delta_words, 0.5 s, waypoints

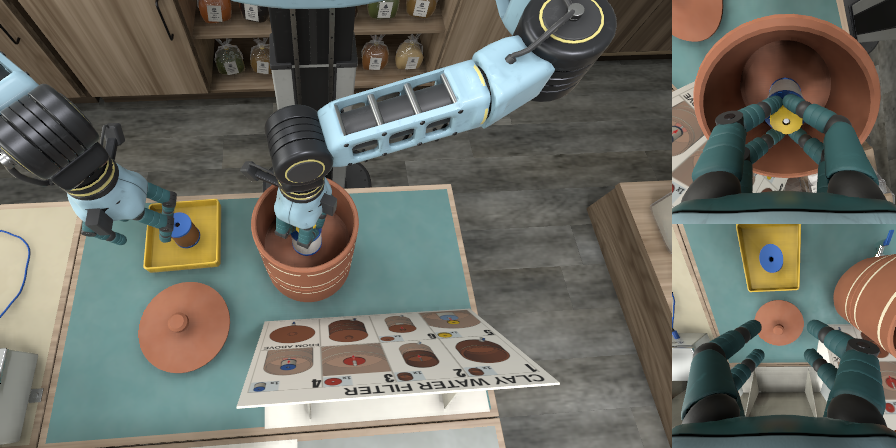R -265 538 228, 1 100 0, 100 0 7, 46, tips 19 -31 131, 19 32 131, -19 32 131, -19 -31 131. L -33 592 256, -1 100 0, 41 0 91, 0, tips 22 6 128, 19 -9 131, -19 -6 128, -19 13 130. Base. Camera 818, 3 92 40, 100 -3 0

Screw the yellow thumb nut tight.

R right 0 tipaway 0 open 1t500499500i500500500m500500500r500500500 L left 1 cw 1 tipright 1 open 37t498521502i500481499m500479502r500514501 B500500500
